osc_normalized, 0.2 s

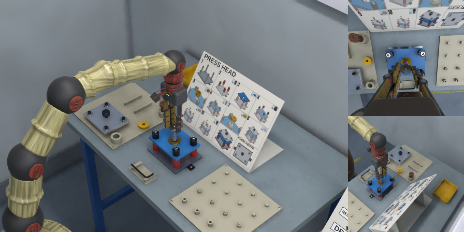R 652 -117 145, -1 0 -100, -21 -98 0, 34. Base. Camera -514 -1050 1470, 59 47 -65, 62 -79 -1

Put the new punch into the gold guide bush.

[0.000, 0.001, -0.030, 0.000, 0.000, 0.000, 0.61, 0.000, 0.000, 0.000]
